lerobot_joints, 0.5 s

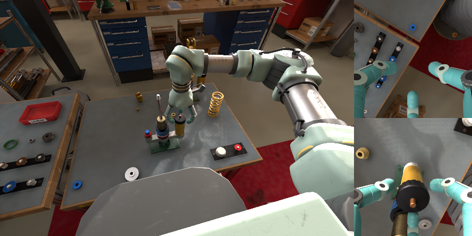R joints 88 31 -90 105 -126 109 53, 474 -120 906, -2 0 -100, -97 25 2, 57, tips 0 -37 147, 32 18 147, -31 18 146. L joints 145 71 -113 118 -113 137 -124, 334 379 1130, 0 0 -100, -49 -87 0, 52, tips 0 34 147, 29 -17 147, -29 -17 146. Torso joints 331. Base. Head -13 50. Camera 100 -16 1365, 62 -15 -77, -23 -97 0
{"right_j1.pos": 88.0, "right_j2.pos": 31.0, "right_j3.pos": -89.9, "right_j4.pos": 105.0, "right_j5.pos": -126.3, "right_j6.pos": 109.3, "right_j7.pos": 53.4, "right_grip.pos": 40, "right_thumb_x.pos": 0.0, "right_thumb_y.pos": -37.1, "right_thumb_z.pos": 146.8, "right_index_x.pos": 31.5, "right_index_y.pos": 18.2, "right_index_z.pos": 146.5, "right_middle_x.pos": -31.2, "right_middle_y.pos": 18.2, "right_middle_z.pos": 146.1, "left_j1.pos": 144.8, "left_j2.pos": 71.1, "left_j3.pos": -113.3, "left_j4.pos": 117.8, "left_j5.pos": -113.1, "left_j6.pos": 136.9, "left_j7.pos": -123.7, "left_grip.pos": 36, "left_thumb_x.pos": 0.0, "left_thumb_y.pos": 34.1, "left_thumb_z.pos": 146.8, "left_index_x.pos": 29.3, "left_index_y.pos": -16.6, "left_index_z.pos": 146.6, "left_middle_x.pos": -29.2, "left_middle_y.pos": -17.0, "left_middle_z.pos": 146.3, "t1.pos": 330.7, "forward.pos": 0.0, "left.pos": 0.0, "turn_left.pos": 0.0, "pan.pos": -13.2, "tilt.pos": 49.9}

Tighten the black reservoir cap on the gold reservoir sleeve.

{"right_j1.pos": 94.6, "right_j2.pos": 30.4, "right_j3.pos": -98.9, "right_j4.pos": 104.8, "right_j5.pos": -117.6, "right_j6.pos": 100.0, "right_j7.pos": -12.2, "right_grip.pos": 40, "right_thumb_x.pos": 0.0, "right_thumb_y.pos": -37.1, "right_thumb_z.pos": 146.9, "right_index_x.pos": 31.6, "right_index_y.pos": 18.1, "right_index_z.pos": 146.4, "right_middle_x.pos": -31.3, "right_middle_y.pos": 18.3, "right_middle_z.pos": 146.0, "left_j1.pos": 145.1, "left_j2.pos": 70.9, "left_j3.pos": -113.3, "left_j4.pos": 117.5, "left_j5.pos": -113.1, "left_j6.pos": 137.3, "left_j7.pos": -124.1, "left_grip.pos": 36, "left_thumb_x.pos": 0.0, "left_thumb_y.pos": 34.2, "left_thumb_z.pos": 146.8, "left_index_x.pos": 29.4, "left_index_y.pos": -16.6, "left_index_z.pos": 146.6, "left_middle_x.pos": -29.3, "left_middle_y.pos": -17.0, "left_middle_z.pos": 146.3, "t1.pos": 328.3, "forward.pos": 0.0, "left.pos": 0.0, "turn_left.pos": 0.0, "pan.pos": -13.2, "tilt.pos": 49.9}
